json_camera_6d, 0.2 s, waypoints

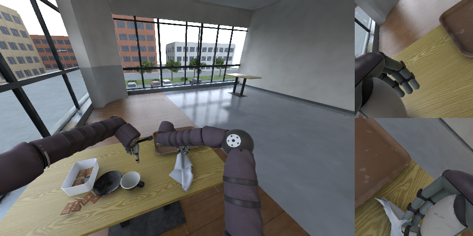R 29 229 816, 1 89 47, 90 -21 39, 0, tips 15 33 140, 21 46 141, 4 43 141, -13 42 136, -28 45 121. L -234 220 682, 0 88 47, 44 42 -79, 57, tips 15 -6 140, 21 -77 141, 4 -78 141, -12 -78 136, -27 -82 121. Camera 677, 0 -89 -47
{"right": {"position": [0.029, 0.229, 0.816], "rotation": [-0.443, -0.414, 0.795, 0.896, -0.211, 0.390], "gripper": 0.000, "thumb": [0.015, 0.033, 0.140], "index": [0.021, 0.046, 0.141], "middle": [0.004, 0.043, 0.141], "ring": [-0.013, 0.042, 0.136], "little": [-0.028, 0.045, 0.121]}, "left": {"position": [-0.234, 0.220, 0.682], "rotation": [0.897, -0.206, 0.390, 0.441, 0.418, -0.794], "gripper": 0.057, "thumb": [0.015, -0.006, 0.140], "index": [0.021, -0.077, 0.141], "middle": [0.004, -0.078, 0.141], "ring": [-0.012, -0.078, 0.136], "little": [-0.027, -0.082, 0.121]}}

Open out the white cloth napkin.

{"right": {"position": [0.074, 0.197, 0.795], "rotation": [-0.718, -0.320, 0.618, 0.696, -0.337, 0.634], "gripper": 0.000, "thumb": [0.016, 0.051, 0.134], "index": [0.019, 0.037, 0.137], "middle": [0.005, 0.037, 0.138], "ring": [-0.013, 0.042, 0.136], "little": [-0.028, 0.046, 0.121]}, "left": {"position": [-0.170, 0.236, 0.684], "rotation": [0.844, -0.246, 0.477, 0.537, 0.395, -0.746], "gripper": 0.040, "thumb": [0.015, -0.017, 0.139], "index": [0.021, -0.065, 0.139], "middle": [0.004, -0.069, 0.140], "ring": [-0.012, -0.072, 0.136], "little": [-0.027, -0.075, 0.121]}}
